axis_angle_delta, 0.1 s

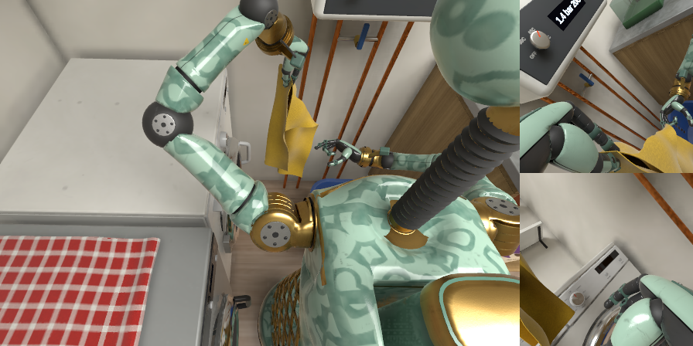R 399 14 779, -46 89 0, 89 46 1, 38, tips 13 5 104, 13 74 105, 5 37 62. L 369 150 1070, 1 0 -100, -79 62 -1, 0, tips 7 -31 105, 14 -40 105, 5 -37 52. Camera -115 217 1439, 56 -1 -83, 1 -100 2

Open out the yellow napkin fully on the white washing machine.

right rotation: 0.02 0.20 -0.98 0.1; gripper: 3.8; thumb: 0.0 0.0 0.0; index: 0.0 0.0 0.0; middle: 0.0 0.0 0.0
left position: 0.0 0.0 0.0; thumb: 0.8 -2.3 -0.9; index: 0.4 2.0 -1.1; middle: 0.0 0.0 0.1
